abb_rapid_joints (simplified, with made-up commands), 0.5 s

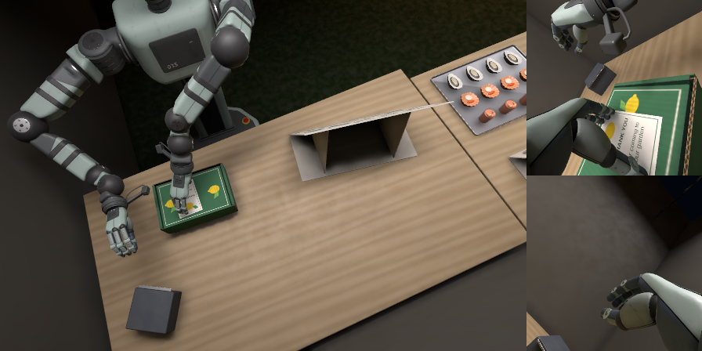R joints 84 65 63 104 -47 29 -107, 634 -293 974, 88 8 -47, 47 5 88, 13, tips 13 34 104, 18 60 105, 4 60 105, -11 61 102. L joints 118 -12 54 87 35 8 -19, 503 -151 871, 3 -3 -100, -84 54 -5, 81, tips 13 11 103, 18 -88 105, 4 -89 105, -11 -91 102. Torso joints 669. Base. Camera 863 42 1732, -36 7 -93, 35 93 -6
T_ROB_R: MoveAbsJ [84.3,64.5,62.6,103.6,-47.5,28.9,-106.7], v10, fine, tool0;
T_ROB_R: g_MoveTo 12.9;
T_ROB_R: Set_thumb [13.1,34.5,103.8];
T_ROB_R: Set_index [17.7,59.7,105.5];
T_ROB_R: Set_middle [3.8,60.2,105.1];
T_ROB_R: Set_ring [-10.7,60.6,102.2];
T_ROB_L: MoveAbsJ [117.6,-12.4,54.5,86.9,35.3,8.5,-18.7], v10, fine, tool0;
T_ROB_L: g_MoveTo 80.6;
T_ROB_L: Set_thumb [12.5,10.5,103.2];
T_ROB_L: Set_index [17.8,-87.5,104.8];
T_ROB_L: Set_middle [3.7,-89.2,105.4];
T_ROB_L: Set_ring [-11.0,-90.5,102.5];
Set_torso [668.7];
Set_base [0.0,0.0,0.0];

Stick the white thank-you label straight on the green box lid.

T_ROB_R: MoveAbsJ [84.3,64.4,62.6,103.3,-47.4,28.9,-106.6], v10, fine, tool0;
T_ROB_R: Set_thumb [13.9,34.0,103.7];
T_ROB_R: Set_index [17.8,59.8,105.5];
T_ROB_L: MoveAbsJ [117.1,-12.6,54.1,86.4,35.0,8.6,-18.9], v10, fine, tool0;
T_ROB_L: Set_thumb [12.5,10.5,103.3];
T_ROB_L: Set_index [17.8,-89.4,104.6];
T_ROB_L: Set_middle [2.7,-90.2,105.1];
Set_base [-0.1,0.0,0.0];
